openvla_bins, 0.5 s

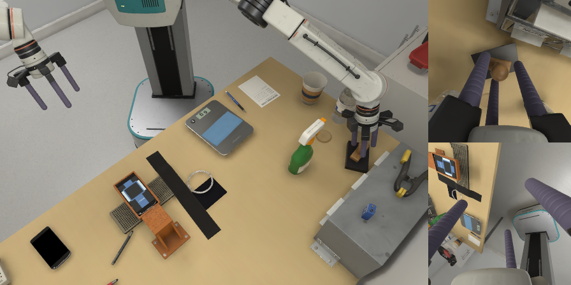R -475 -135 997, 31 76 57, -94 33 7, 116. L 499 15 1060, 24 72 66, -33 69 -64, 52. Camera 980, -3 -55 -83

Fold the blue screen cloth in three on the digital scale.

128 128 128 128 128 128 255 123 112 115 128 128 128 114
